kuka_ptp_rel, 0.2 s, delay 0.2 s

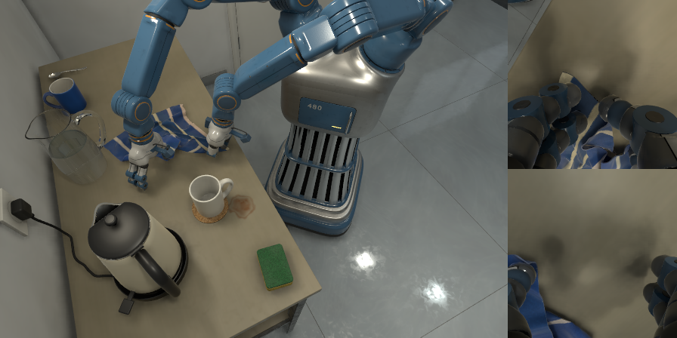R joints 28 54 3 68 -24 43 -6, 571 -425 830, 15 0 -99, 98 -12 15, 101, tips 0 -62 116, 15 61 117, -15 61 117. L joints -31 78 19 70 136 -40 71, 441 -278 828, 9 -23 -97, 100 1 9, 12, tips 0 17 116, 15 -19 118, -15 -16 118. Torso joints 166. Camera 951 52 1584, -51 -22 -83, -33 94 -4

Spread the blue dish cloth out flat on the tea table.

R: PTP_REL {A1 -0.07, A2 0.13, A3 -0.14, A4 -0.04, A5 -0.12, A6 -0.26, A7 0.09}
R: GRIP(100.5)
L: PTP_REL {A1 0.00, A2 -0.10, A3 0.02, A4 0.11, A5 0.00, A6 -0.02, A7 0.04}
L: GRIP(26.4)
L: SET_index({index_x 0.2, index_y 1.4, index_z 0.5})
